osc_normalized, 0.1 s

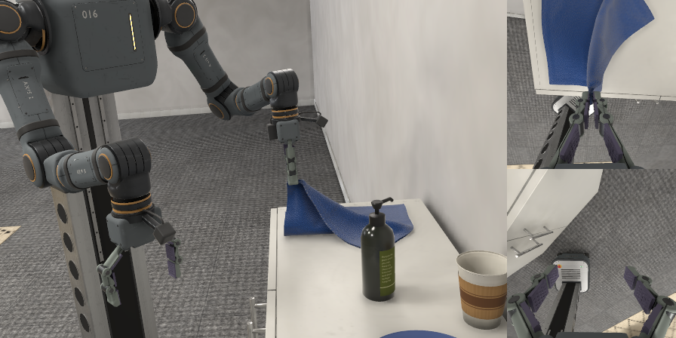R 531 -216 115, 0 0 -100, 0 -100 0, 106. L 389 293 145, 8 -2 -100, 78 -62 8, 5. Camera 1273 -592 565, -72 62 -30, 67 74 -8

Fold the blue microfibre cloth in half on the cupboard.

[0.000, 0.000, 0.000, 0.000, 0.000, 0.000, -1.00, -0.003, 0.001, 0.000, 0.000, 0.000, 0.000, 0.92]
